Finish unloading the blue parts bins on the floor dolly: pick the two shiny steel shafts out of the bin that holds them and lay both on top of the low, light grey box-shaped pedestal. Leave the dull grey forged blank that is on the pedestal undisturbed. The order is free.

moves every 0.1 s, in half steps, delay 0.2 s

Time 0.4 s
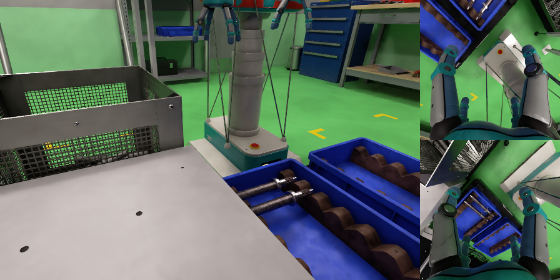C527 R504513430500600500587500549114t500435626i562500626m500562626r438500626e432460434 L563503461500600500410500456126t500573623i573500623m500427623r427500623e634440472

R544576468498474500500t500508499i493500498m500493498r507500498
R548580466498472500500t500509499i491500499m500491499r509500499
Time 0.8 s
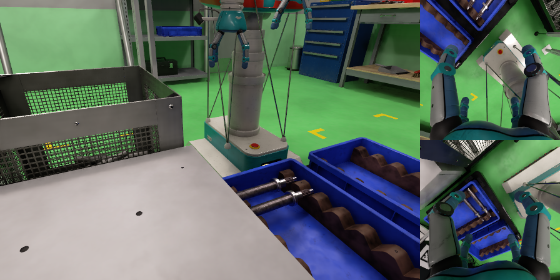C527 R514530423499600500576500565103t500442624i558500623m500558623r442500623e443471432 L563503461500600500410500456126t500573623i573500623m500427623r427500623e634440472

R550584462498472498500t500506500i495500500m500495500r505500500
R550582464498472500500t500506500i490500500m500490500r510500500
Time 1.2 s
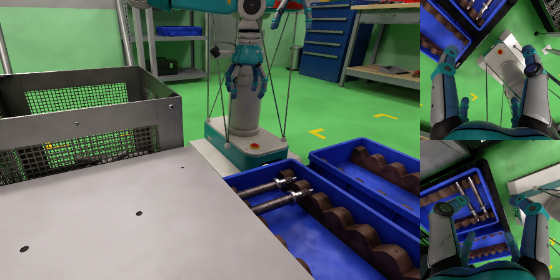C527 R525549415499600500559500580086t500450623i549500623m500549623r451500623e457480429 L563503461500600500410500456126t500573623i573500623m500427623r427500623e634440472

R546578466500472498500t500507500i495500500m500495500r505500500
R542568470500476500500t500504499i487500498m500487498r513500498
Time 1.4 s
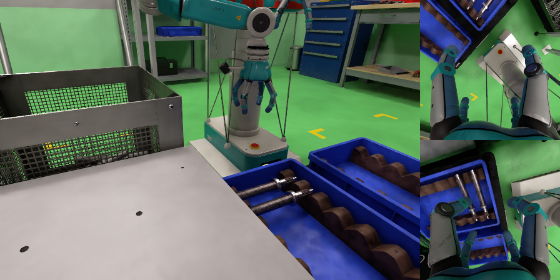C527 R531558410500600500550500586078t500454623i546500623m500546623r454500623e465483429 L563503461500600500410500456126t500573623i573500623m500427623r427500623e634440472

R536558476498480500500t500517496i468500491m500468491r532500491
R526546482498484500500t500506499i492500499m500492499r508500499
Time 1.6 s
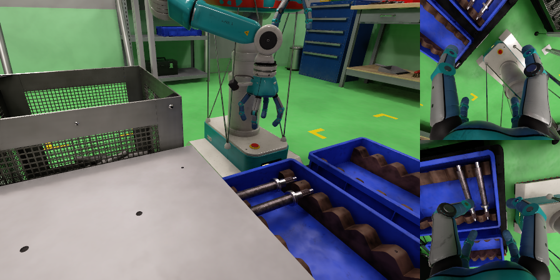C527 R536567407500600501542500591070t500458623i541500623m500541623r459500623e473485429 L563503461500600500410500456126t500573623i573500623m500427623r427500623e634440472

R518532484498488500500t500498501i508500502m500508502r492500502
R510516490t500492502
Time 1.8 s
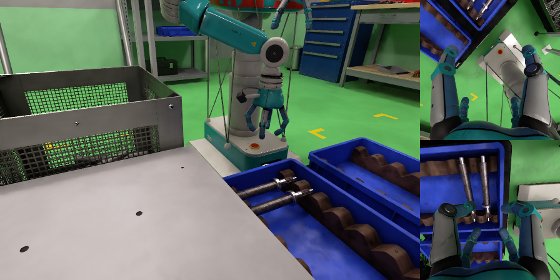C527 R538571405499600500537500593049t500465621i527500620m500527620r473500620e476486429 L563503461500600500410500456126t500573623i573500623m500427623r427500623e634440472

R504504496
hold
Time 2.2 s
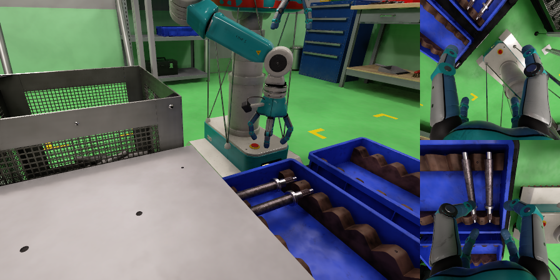C527 R541575403499600500533500594068t500459623i540500623m500540623r460500623e482488430 L563503461500600500410500456126t500573623i573500623m500427623r427500623e634440472

hold
R500494502
R498492502
hold
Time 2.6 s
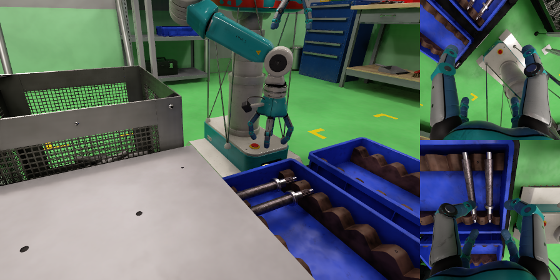C527 R540575403499600500533501594068t500459623i541500623m500541623r459500623e482488430 L563503461500600500410500456126t500573623i573500623m500427623r427500623e634440472

hold
hold
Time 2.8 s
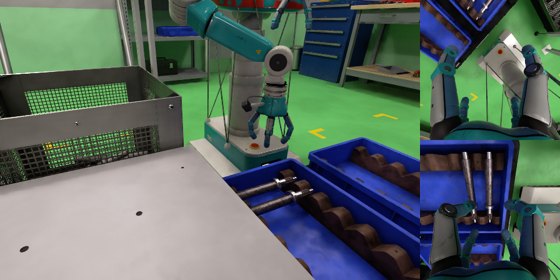C527 R540575403499600500533501594068t500459623i541500623m500541623r459500623e482487430 L563503461500600500410500456126t500573623i573500623m500427623r427500623e634440472

R500502502 L498500500
R500514504500498500500e498520502 L498512500e500518498
R500528504e496540502 L500528502e502536494
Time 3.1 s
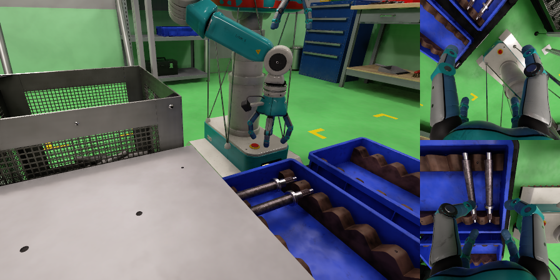C527 R540575403499600500533501594068t500459623i541500623m500541623r459500623e482488430 L563503461500600500410500456126t500573623i573500623m500427623r427500623e634440471

R498542502502500500500e496550500 L500540502e502546494
R498548500e500550500 L500546500500500500500e502550494
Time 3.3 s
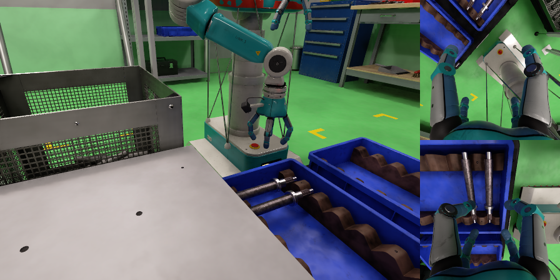C527 R540578404499600500533500595068t500459623i541500623m500541623r459500623e482492430 L563506461500600500410500456126t500573623i573500623m500427623r427500623e634445471

R500546500e500548498 L500546502e502552494
R500542502e498546498 L500544502e502550492
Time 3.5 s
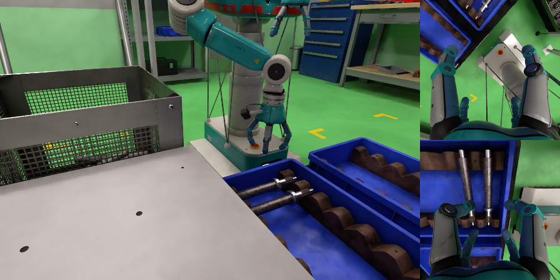C527 R540583404499600501533500594068t500459623i541500623m500541623r459500623e482498430 L563511461500600500410500456126t500573623i573500623m500427623r427500623e635450470

R500538500e496544496 L498538502e502546492
R500536502e496544494 L498534502e502544492
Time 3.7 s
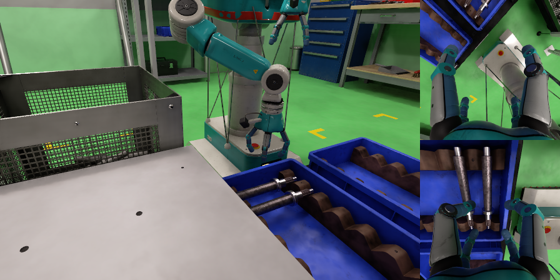C527 R540588404499600501533500594068t500459623i541500623m500541623r459500623e482500430 L563515461500600500410500456126t500573623i573500623m500427623r427500623e635453470

R500534500e496544494 L500536500500500500500e502544492
R500534500e496544494 L500536500e502544492
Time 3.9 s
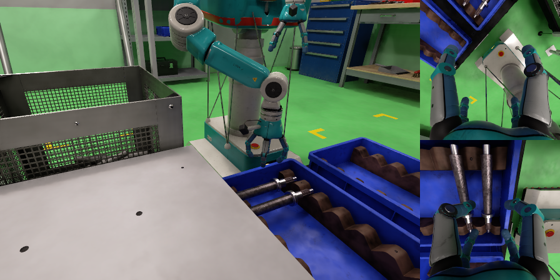C527 R540593404499600501533500594068t500459623i541500623m500541623r459500623e481505430 L563520461500600500410500456126t500573623i573500623m500427623r427500623e635458469

R500536500e496544494 L500536500e502546490
R500534498e496544494 L500536500e502546490
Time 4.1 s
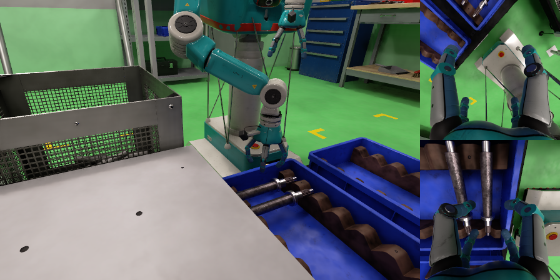C527 R540598404499600501533500594068t500459623i541500623m500541623r459500623e481512429 L563525461500600501410500456126t500573623i573500623m500427623r427500623e635466467

R500526498e492540490 L500528502e502542490
R502514498e490530490 L500514502e500530490
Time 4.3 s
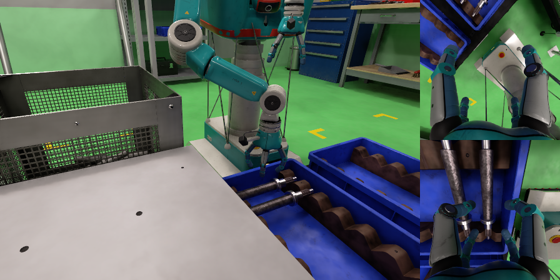C527 R540601404499600500533500594068t500459623i541500623m500541623r459500623e480515428 L563529461499600501410500456126t500573623i573500623m500427623r427500623e635468467

R502502498498500498500
L498498500498500500500
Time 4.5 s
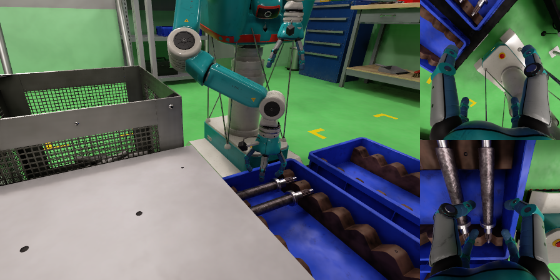C527 R540605404499600501533500594068t500459623i541500623m500541623r459500623e479521427 L563533461500600501410500456126t500573623i573500623m500427623r427500623e636474465

L498498502
R498500502
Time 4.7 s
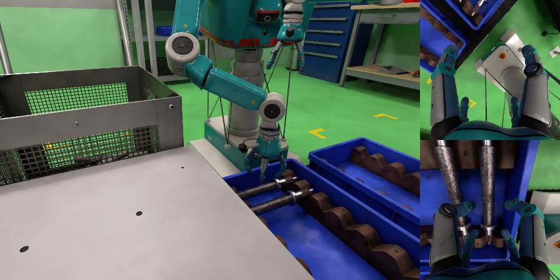C527 R541605403500600500533500594068t500459623i541500623m500541623r459500623e478521427 L564533461500600500410500456126t500573623i573500623m500427623r427500623e636474465

hold
R500502502
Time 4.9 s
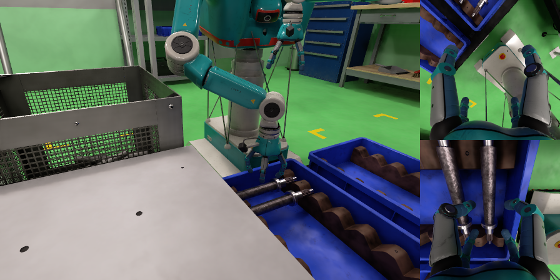C527 R540605403500600500533500594068t500459623i541500623m500541623r459500623e478521427 L563533461500600500410500456126t500573623i573500623m500427623r427500623e635474465

R502512502
R502524500
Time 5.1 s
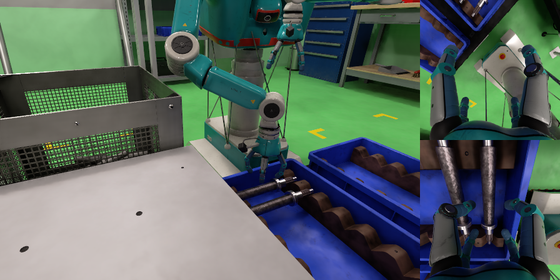C527 R540605403500600500533500594068t500459623i541500623m500541623r459500623e479521427 L563533461500600500410500456126t500573623i573500623m500427623r427500623e635474465

R500536500
R500542500
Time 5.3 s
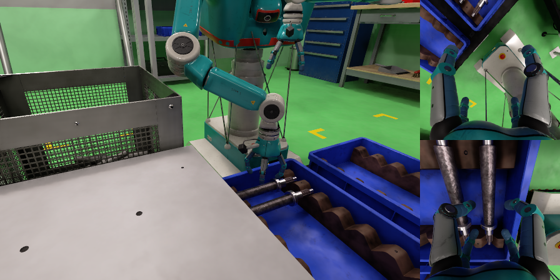C527 R541607404500600500533500594068t500459623i541500623m500541623r459500623e480522428 L563533461500600500410500456126t500573623i573500623m500427623r427500623e635474465

R500542500
R500534500
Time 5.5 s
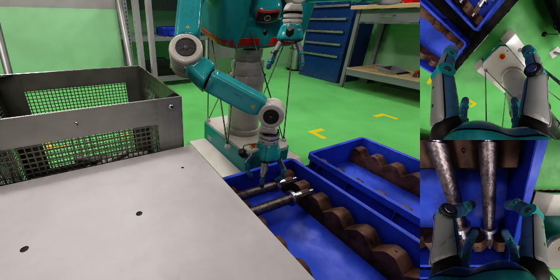C527 R541612404500600500533500594068t500459623i541500623m500541623r459500623e483524429 L563533461500600500410500456126t500573623i573500623m500427623r427500623e635474465

R500524500500500500500
R500514500
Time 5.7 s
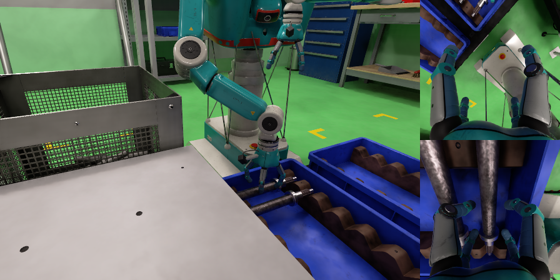C527 R541617403500600500533500594068t500459623i541500623m500541623r459500623e485525430 L563533461500600500410500456126t500573623i573500623m500427623r427500623e635474465

hold
hold
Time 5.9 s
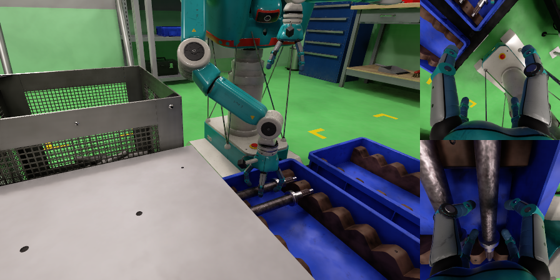C527 R541619403500600500533500594068t500459623i541500623m500541623r459500623e487525431 L563533461500600500410500456126t500573623i573500623m500427623r427500623e635474465

R500498500t500502500i497500500m500497500r503500500
Rt500505500i495500500m500495500r505500500
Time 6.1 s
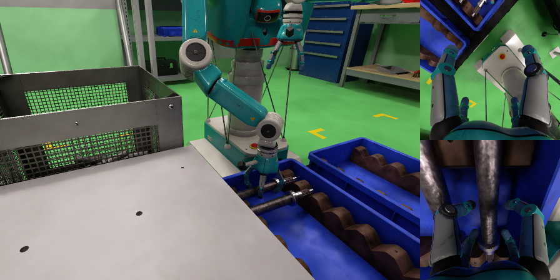C527 R541619403500600500533500594068t500459623i541500623m500541623r459500623e487525431 L563533461500600500410500456126t500573623i573500623m500427623r427500623e635474465

Ri495500500m500495500r505500500
Rt500505500i495500500m500495500r505500500
Rt500505500i495500500m500495500r505500500
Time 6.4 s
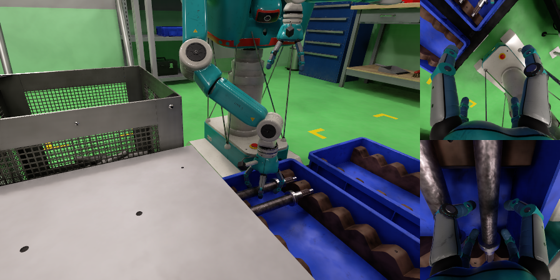C527 R541620403500600500533500594063t500462623i538500623m500538623r462500623e487525431 L563533461500600500410500456126t500573623i573500623m500427623r427500623e635474465

Rt500505500i494500500m500494500r506500500
Rt500505500i494500500m500494500r506500500
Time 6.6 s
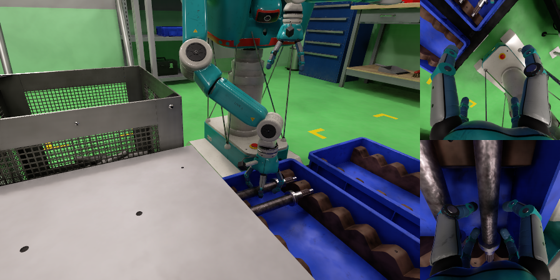C527 R541620403500600500533500594058t500464623i536500623m500536623r464500623e487525431 L563533461500600500410500456126t500573623i573500623m500427623r427500623e635474465

Rt500505500i494500500m500494500r506500500
Rt500501500i494500500m500494500r506500500
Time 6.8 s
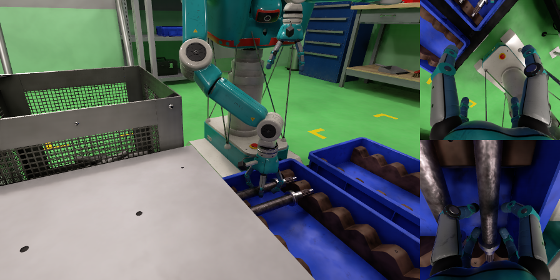C527 R541620403500600500533500594051t500468623i532500623m500532623r468500623e487525431 L563533461500600500410500456126t500573623i573500623m500427623r427500623e635474465

Rt500499500i494500500m500494500r501500500
Ri497500500m500499500
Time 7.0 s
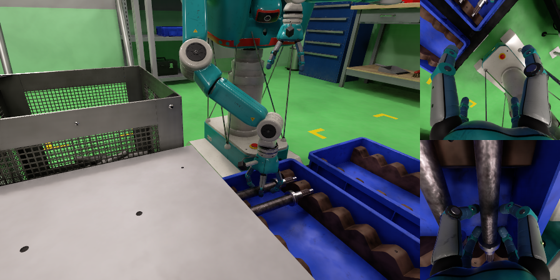C527 R541620403500600500533500594046t500470623i529500623m500529623r470500624e487525431 L563533461500600500410500456126t500573623i573500623m500427623r427500623e635474465

Rt500513496i485500494m500485494r517500493
Rt500526488i469500482m500468482r535500481
Rt500535479i458500467m500457467r546500466
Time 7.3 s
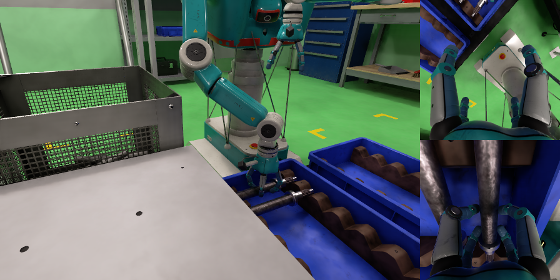C527 R541620403500600500533500594044t500469623i526500624m500526623r470500624e487525431 L563533461500600500410500456126t500573623i573500623m500427623r427500623e635474465

Rt500533481i459500469m500459469
Rr543500468
R500486502t500531482m500460470r543500469
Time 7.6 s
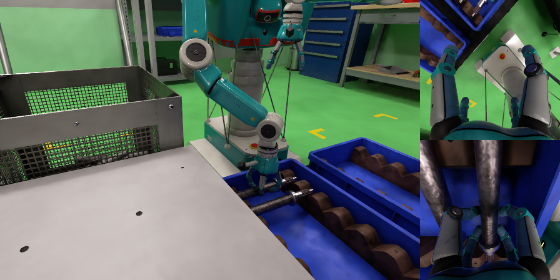C527 R541620403500600500533500594038t500473622i524500622m500524622r473500622e487525431 L563533461500600500410500456126t500573623i573500623m500427623r427500623e635474465

R500474502
R502454500
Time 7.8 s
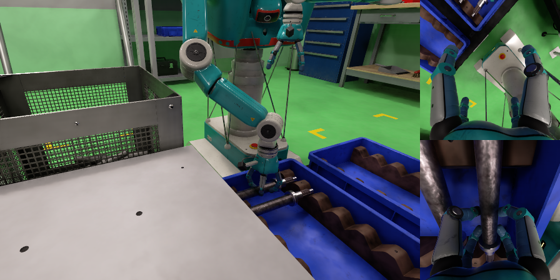C527 R541620403500600500533500594038t500473622i524500622m500524622r473500622e487525431 L563533461500600500410500456126t500573623i573500623m500427623r427500623e635475465

R506434496
R506408492
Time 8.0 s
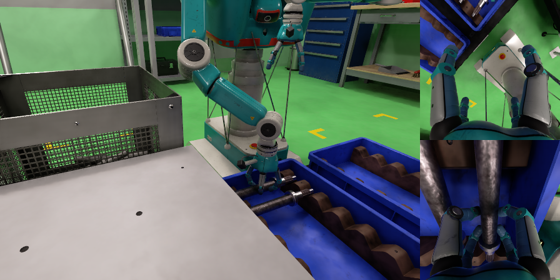C527 R540616404500600500533500594037t500473622i524500622m500524622r473500622e485525430 L563533461500600500410500456126t500573623i573500623m500427623r427500623e635474465

R504400492500500500500
R506414490
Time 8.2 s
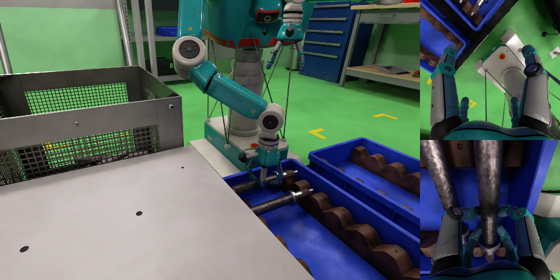C527 R541608403500600500533500594037t500473622i524500622m500524622r473500622e481522428 L563533461500600500410500456126t500573623i573500623m500427623r427500623e635474465

R506436494
R502460496
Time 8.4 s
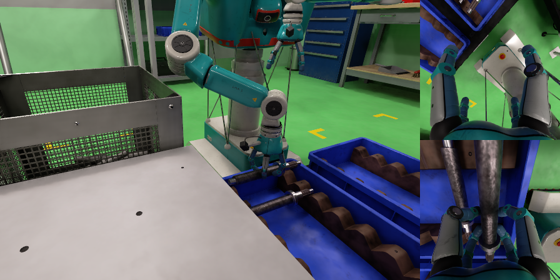C527 R541599402500600500533500594037t500473622i524500622m500524622r473500622e478519425 L563533461500600500410500456126t500573623i573500623m500427623r427500623e635474465

hold
hold
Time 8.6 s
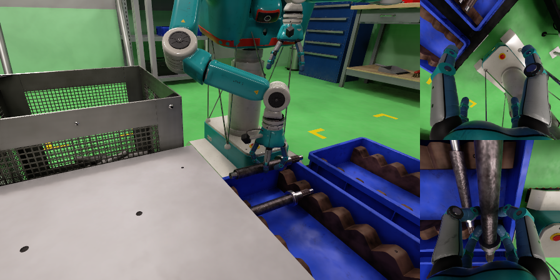C527 R542596402500600500533500594037t500473622i524500622m500524622r473500622e477518424 L563533461500600500410500456126t500573623i573500623m500427623r427500623e635474465

hold
R502474498
R502458494498502498500
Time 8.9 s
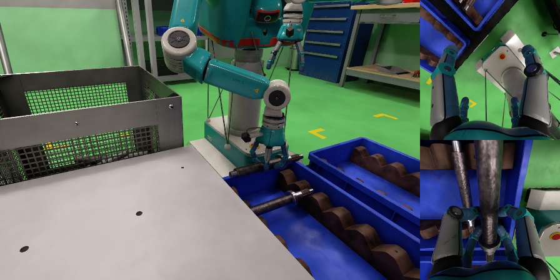C527 R541596402500600500533500594037t500473622i524500622m500524622r473500622e477518424 L563533461500600500410500456126t500573623i573500623m500427623r427500623e635474465

R500440486496504498500
R498426484494504498500
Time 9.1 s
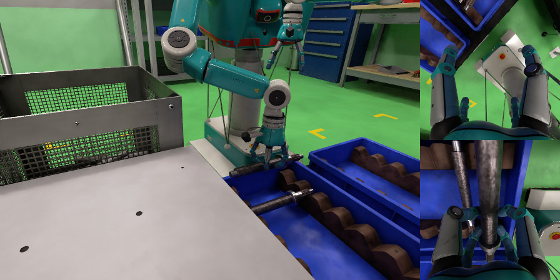C527 R542594401500600500533500594037t500473622i524500622m500524622r473500622e476517423 L563533461500600500410500456126t500573623i573500623m500427623r427500623e635474465

R496408480494504496500
R494398476494504496500
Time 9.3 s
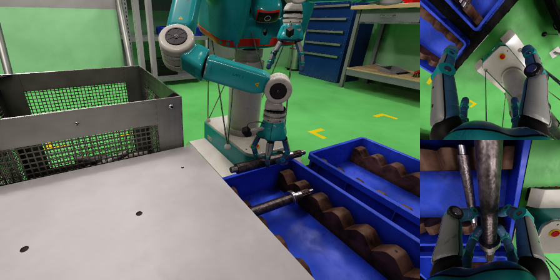C527 R542588399501600499535501594037t500473622i524500622m500524622r473500622e474514421 L563533461500600500410500456126t500573623i573500623m500427623r427500623e635474465

R488394470494506496500i460499471m499460470r543499469
R482398464494506496500i460499471m499460470r543499469
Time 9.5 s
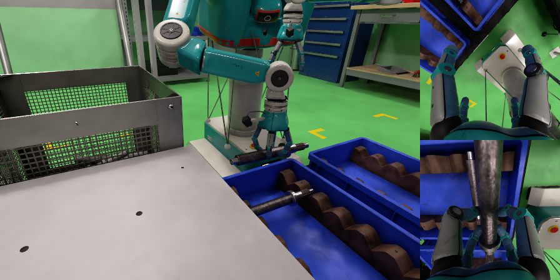C527 R541578397502600496536503593037t500473622i524500622m500524622r473500622e471510419 L563533461500600500410500456126t500573623i573500623m500427623r427500623e635474465

R466408456494506496500i460499471m499460470r543499469
R454418450492506494500i460499471m499460470r543499469
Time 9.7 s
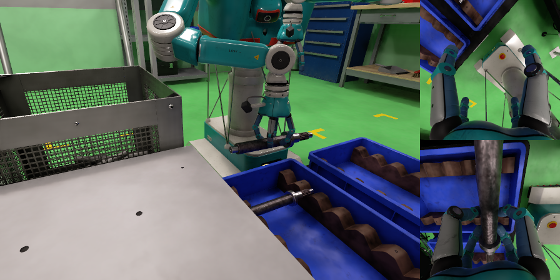C527 R540568393503600494538504592037t500473622i524500622m500524622r473500622e468505416 L563533461500600500410500456126t500573623i573500623m500427623r427500623e635474465

R438436444492506496500i460499471m499460470r543499469
R430452440494506496500i460499471m499460470r543499469
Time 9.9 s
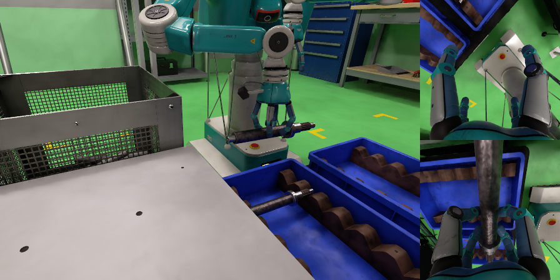C527 R536559388505600491541506591037t500473622i524500622m500524622r473500622e463501415 L563533461500600500410500456126t500573623i573500623m500427623r427500623e635474465

R424468439494506496500i460499471m498460470r543499469
R422480441492506496500i460499471m498460470r543499469
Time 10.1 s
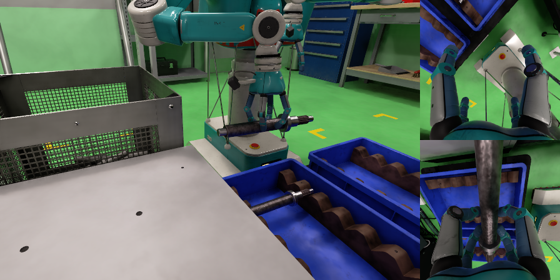C527 R528554381506599489543508590037t500473622i524500622m500524622r473500622e457496415 L563533461500600500410500456126t500573623i573500623m500427623r427500623e635474465

R420488441492506496500i460499471m498460470r543499469
R418488437492506496500i460499471m498460470r543499469
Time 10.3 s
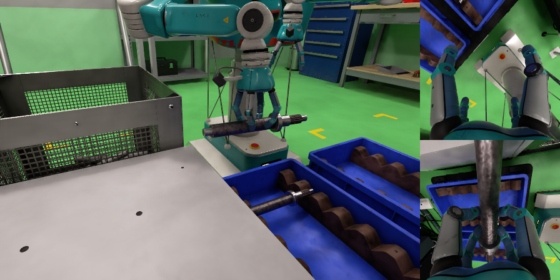C527 R520552375507599486545509589037t500473622i524500622m500524622r473500622e451493417 L563533461500600500410500456126t500573623i573500623m500427623r427500623e635474465

R418488441494506496500i460499471m498460470r543499469
R418488441492506496500i460499471m498460470r543499469
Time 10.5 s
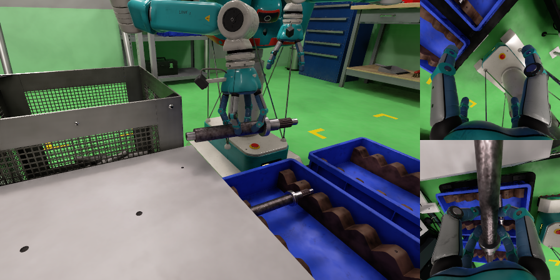C527 R511553368509598484547511588037t500473622i524500622m500524622r474500622e447491419 L563533461500600500410500456126t500573623i573500623m500427623r427500623e635474465

R420488443492506496500i460498471m498460470r543499469
R418488441492506496500i460498470m498460469r543498469
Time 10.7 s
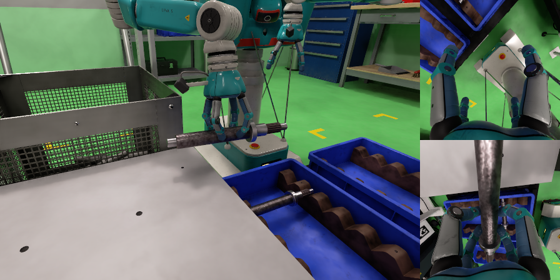C527 R502553361510598481549512586037t500473622i524500622m500524622r474500622e443489420 L563533461500600500410500456126t500573623i573500623m500427623r427500623e635474465

R418486441492506496500i460498470m498460469r542498469
R418488443492506496500i460498470m498460469r542498469
